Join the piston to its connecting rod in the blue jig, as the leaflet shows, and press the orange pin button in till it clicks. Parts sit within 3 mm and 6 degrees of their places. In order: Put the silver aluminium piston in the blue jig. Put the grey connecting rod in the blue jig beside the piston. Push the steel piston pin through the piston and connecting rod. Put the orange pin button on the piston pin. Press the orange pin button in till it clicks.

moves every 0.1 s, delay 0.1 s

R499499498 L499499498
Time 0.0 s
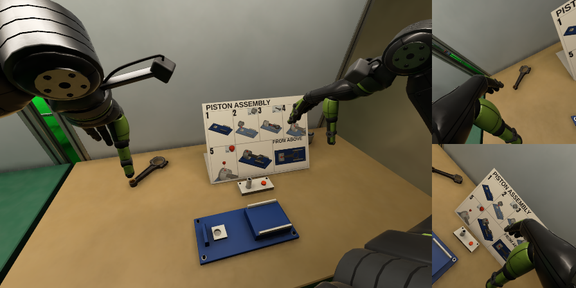C536 R562560346501600500452501588096t515488623i521606624m504606625r487607622l472604602e618562291 L454557317501600499549499413096t515512623i521394624m504394625r487393622l472396602e401526257 E471536

hold
Ri501500500r500489501l500498501
R500498499i502500500m501500500r500458494l502476507 L500499499
Ri502500500m502500500r502437467l506446496
Rm502500500r503450448l507439468
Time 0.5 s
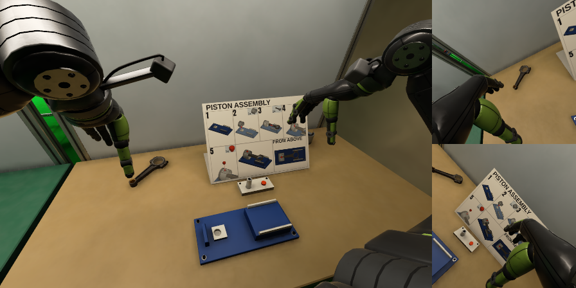C536 R562560346501600500452501588096t515488623i523605624m505606625r488562613l474576609e618562291 L454557317501600499549499413096t515512623i521394624m504394625r487393622l472396602e401526257 E471536

Rl505462455
Rl501489465
Rl500500486
Rr500500495l501500495
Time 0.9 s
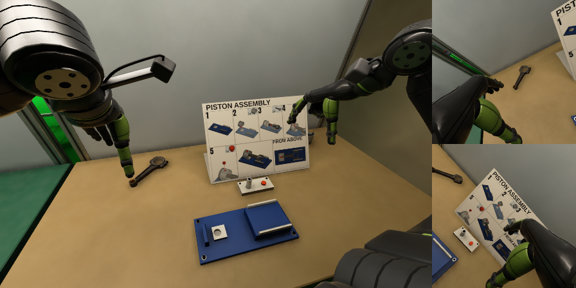C536 R562560346501600500452501588096t515488623i523606624m506606625r490540571l478538563e618562291 L454557317501600499549499413096t515512623i521394624m504394625r487393622l472396602e401526257 E471536

Rl501501497 B499498501
Rr500501497l500501497 B495494505
Rl500501499 B491487511
B486480517
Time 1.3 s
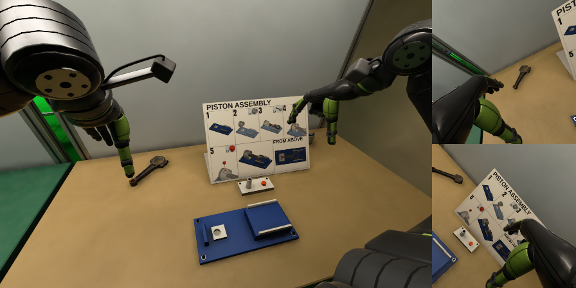C536 R562560346501600500452501587096t515488623i523606624m506606625r490540566l479539560e619562291 L455557317501600499549499413096t515512623i521394624m504394625r487393622l472396602e403525257 E471536

B482473522
B478468526
B474462530
B471457535
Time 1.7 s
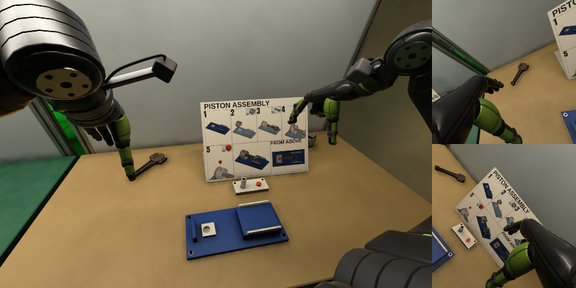C536 R562560346501600500452501588096t515488623i523606624m506606625r490540566l479539560e618562291 L455557317501600499549499413096t515512623i521394624m504394625r487393622l472396602e402525257 E471536

B468453539
B466449541
B464445544
B462443546
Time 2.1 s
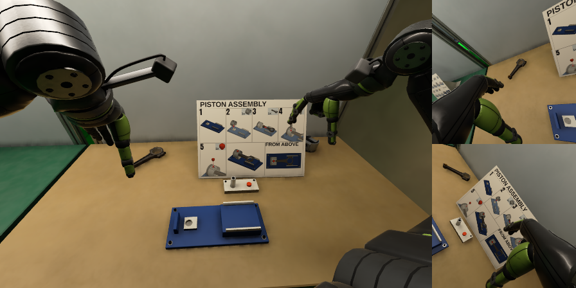C536 R562560346501600500452501588096t515488623i523606624m506606625r490540566l479539560e618562291 L455557318501600500549499413096t515512623i521394624m504394625r487393622l472396602e402526258 E471536

B461441548
B461440548
B461440549
B461441548
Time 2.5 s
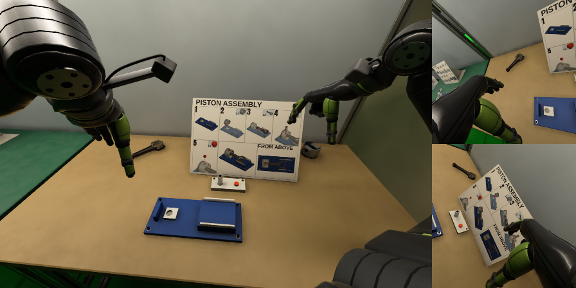C536 R562560346501600500452501588096t515488623i523606624m506606625r490540566l479539560e618562291 L455557318500600499549499413096t515512623i521394624m504394625r487393622l472396602e401526257 E471536

B461442547
R498499499 B463444545
B465447543
B467451540
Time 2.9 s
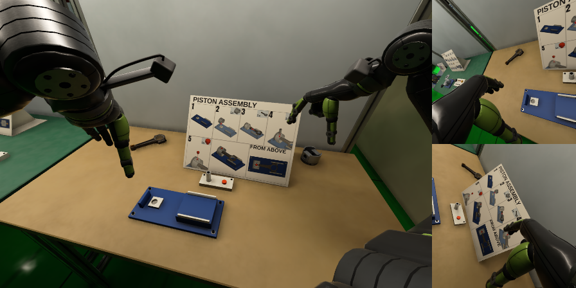C536 R562560346501600500452500587096t515488623i523606624m506606625r490540566l479539560e617562291 L454557317500600500549499413096t515512623i521394624m504394625r487393622l472396602e400526257 E471536

B470455536
B473460532
B476465528
B480472524
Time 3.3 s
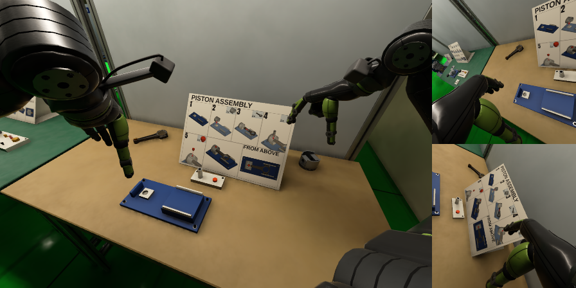C536 R561560346501600500452500587096t515488623i523606624m506606625r490540566l479539560e617562291 L454557317500600500549499413096t515512623i521394624m504394625r487393622l472396602e400526257 E471536

B485478519
B489484513
B493490508
hold
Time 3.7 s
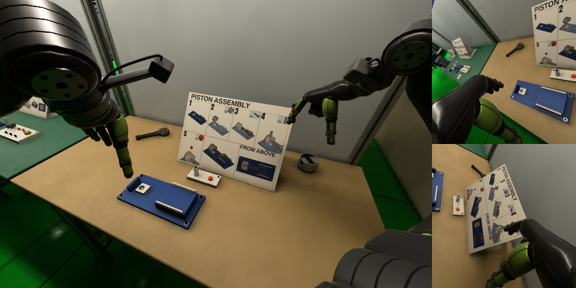C536 R561560346501600500452500587096t515488623i523606624m506606625r490540566l479539560e617562291 L454557317500600500549499413096t515512623i521394624m504394625r487393622l472396602e400526257 E471536

hold
hold
hold
hold
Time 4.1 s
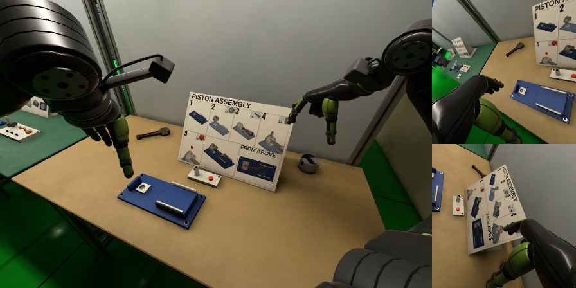C536 R562560346501600500452501587096t515488623i523606624m506606625r490540566l479539560e618562291 L454557317501600499549499413096t515512623i521394624m504394625r487393622l472396602e401526257 E471536

hold
hold
hold
hold
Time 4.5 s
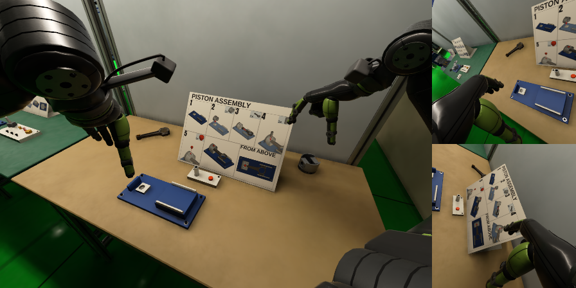C536 R562560346501600500452501588096t515488623i523606624m506606625r490540566l479539560e617562291 L454557317500600499549499413096t515512623i521394624m504394625r487393622l472396602e401526257 E471536

R508504497503502495500t500505501i500495501m500495500
R519512497506504489500
R528521501508506485500t500505501m500495500
R533528506509506482500t500506501i500497500m500499500r500500499l500500499
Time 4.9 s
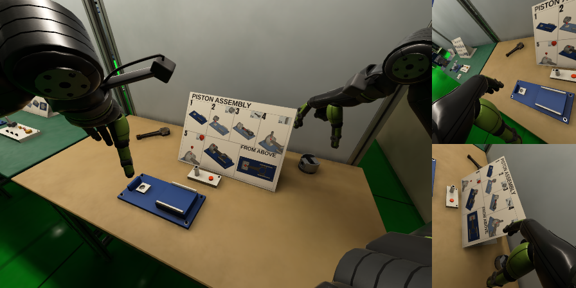C536 R570565347514599507456500590093t515493624i523601625m506601625r490540566l479539560e619566287 L454557317501600499549499413096t515512623i521394624m504394625r487393622l472396602e401526257 E471536

R535534513510505481500t500501500i501499500m500499500
R533537519510504482500e502524479
R530538524509502483500e500524483
R526538528509501484500i500501500e498522487
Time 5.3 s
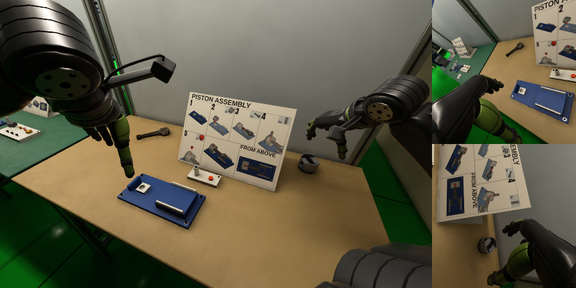C536 R585581355540590518461499592091t515494624i524600625m506601625r490540566l479539559e621575278 L454557317500600499549499413096t515512623i521394624m504394625r487393622l472396602e401526257 E471536

R523539532508500484500e499514490
R518538535508498484500e498511496
R511537535508496484500l500500501e498505502
R503533534507494485500e499497508
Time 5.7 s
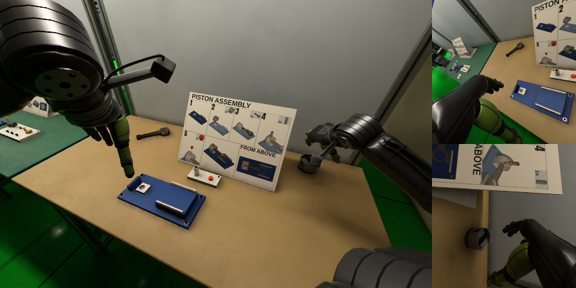C536 R594597370560575529458498591092t515494624i524600625m506601625r490540566l479539559e620580276 L454557317500600499549499413096t515512623i521394624m504394625r487393622l472396602e401526257 E471536

R495523527505493487500
R491513518504494491500
R492505509
R497501502501499499500
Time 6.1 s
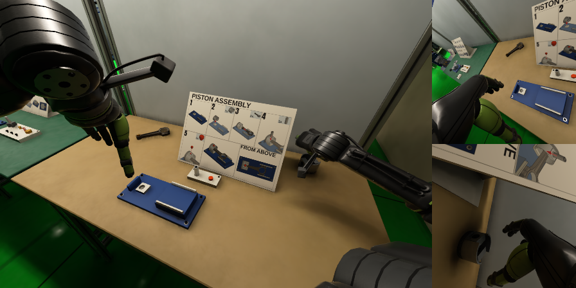C536 R592604379567565537451500587092t515494624i524600625m506601625r490540566l479539560e619576281 L454557317501600499549499413096t515512623i521394624m504394625r487393622l472396602e401526257 E471536

hold
hold
hold
R499498499
R499497499
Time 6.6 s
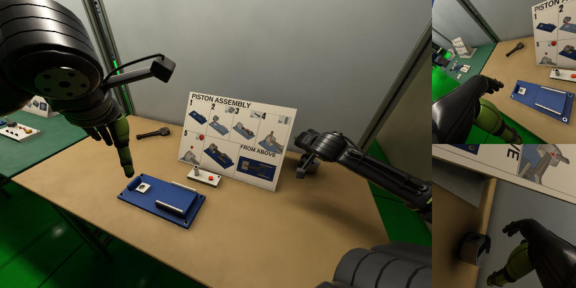C536 R592605379567564537451500587092t515494624i524600625m506601625r490540566l479539560e619576281 L454557317501600499549499413096t515512623i521394624m504394625r487393622l472396602e401526257 E471536

R498496499
hold
hold
hold
R502508499500499499500t500501500i500498500m500498500
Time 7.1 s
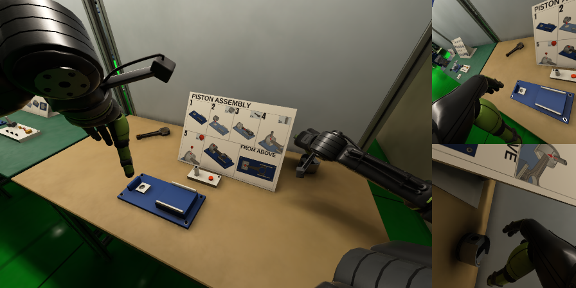C536 R592604379567564537451500587092t515494624i524600625m506601625r490540566l479539560e619576281 L454557317501600499549499413096t515512623i521394624m504394625r487393622l472396602e401526257 E471536

R505517500500498499500
R507524501500498499500
R507525501
R506524501
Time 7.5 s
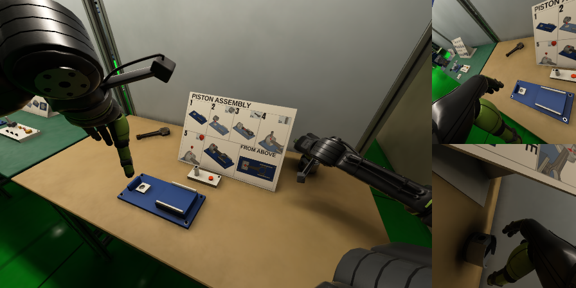C536 R594612379567564539449501586089t515495624i524598625m506599625r490540566l479539560e620578279 L454557317501600499549499413096t515512623i521394624m504394625r487393622l472396602e401526257 E471536

R504520502
R503514502
R502508501
R501503499e501497500
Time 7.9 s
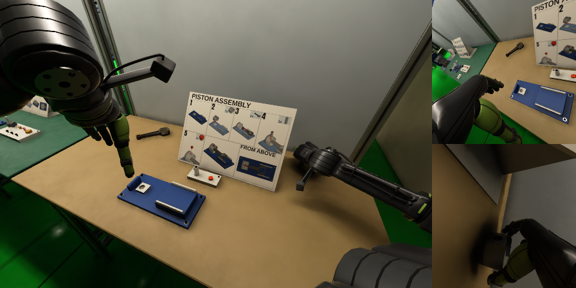C536 R596620380567564539449501586089t515495624i524598625m506599625r490540566l479539560e619579279 L454557317501600499549499413096t515512623i521394624m504394625r487393622l472396602e401526257 E471536

hold
hold
R499498499
Rt500507500i500494500m500494500
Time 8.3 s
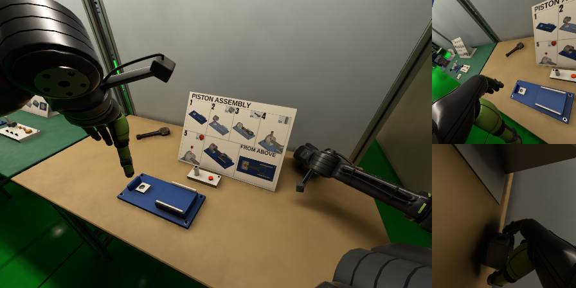C536 R596621380567564539449501586089t515495624i524598625m506599625r490540566l479539560e620578279 L454557317501600499549499413096t515512623i521394624m504394625r487393622l472396602e401526257 E471536

Rt500513500i500488500m500488500
Rt500512500i500488500m500488500
Rt500512500i500488500m500488500
Rt500502500i500499500m501500500
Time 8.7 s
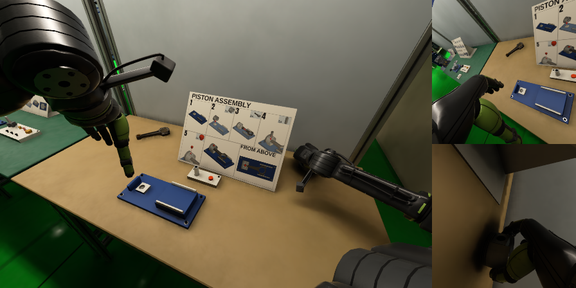C536 R596621380567564539449501586067t515505624i524587625m506587626r490540566l479539560e619578279 L454557317501600499549499413096t515512623i521394624m504394625r487393622l472396602e401525257 E471536

Rt500509500i499497500m500499499r500500499l500500499
Rt500517500i499493500m500495499r500500497l501500497
Rt501521499i499490500m500492499
R499497499r500500497l501500497
R499491499t501520498i499488500m500490499r500500497l501500497
